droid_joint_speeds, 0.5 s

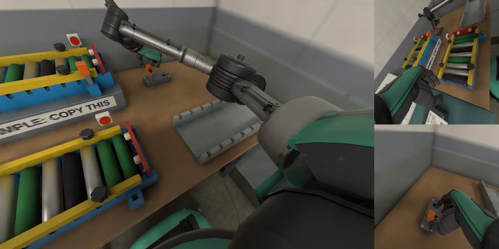R joints 88 22 -69 67 28 -107 129, 695 -224 955, 42 -2 -91, -1 -100 2, 23, tips 15 21 125, 15 73 126, 6 44 74, -10 40 66, -21 39 60. L joints 114 114 -74 123 122 -86 -30, 317 388 1065, 0 0 -100, -71 71 0, 24, tips 15 -27 124, 21 -66 125, 4 -66 125, -13 -67 122, -28 -69 110. Torso joints 203. Base. Head -32 42. Camera 145 -44 1246, 50 -39 -77, -52 -85 9

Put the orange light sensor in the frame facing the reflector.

[-0.02, -0.03, -0.01, -0.07, -0.02, 0.06, 0.00, 0.76, 0.000, 0.000, 0.000, 0.000, 0.000, 0.000, 0.000, 0.000, 0.000, 0.000, 0.000, 0.000, 0.000, 0.000, 0.000, 0.00, 0.00, 0.00, 0.00, 0.00, 0.00, 0.00, 0.75, 0.000, 0.000, 0.000, 0.000, 0.000, 0.000, 0.000, 0.000, 0.000, 0.000, 0.000, 0.000, 0.000, 0.000, 0.000, 0.000, 0.000, 0.000, 0.000, 0.00, 0.00]
